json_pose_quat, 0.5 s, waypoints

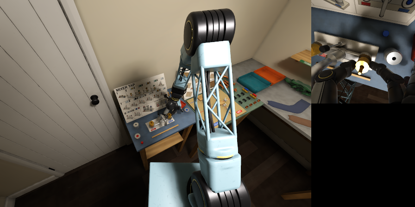R 593 99 65, -10 14 -99, 59 -79 -17, 32, tips 0 -30 176, 30 125 156, 0 25 179, -30 120 161. Base. Camera 17 204 907, 64 1 -77, 1 -100 0
{"arm": {"position": [0.593, 0.099, 0.065], "rotation": [0.081, -0.945, -0.317, 0.025], "gripper": 0.032, "thumb": [0.000, -0.030, 0.176], "index": [0.030, 0.125, 0.156], "middle": [0.000, 0.025, 0.179], "ring": [-0.030, 0.120, 0.161]}, "base": [0.000, 0.000, 0.000]}

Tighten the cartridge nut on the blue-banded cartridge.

{"arm": {"position": [0.591, 0.099, 0.065], "rotation": [0.050, -0.989, 0.142, -0.005], "gripper": 0.018, "thumb": [0.000, -0.023, 0.174], "index": [0.030, 0.126, 0.157], "middle": [0.000, 0.015, 0.177], "ring": [-0.030, 0.121, 0.160]}}
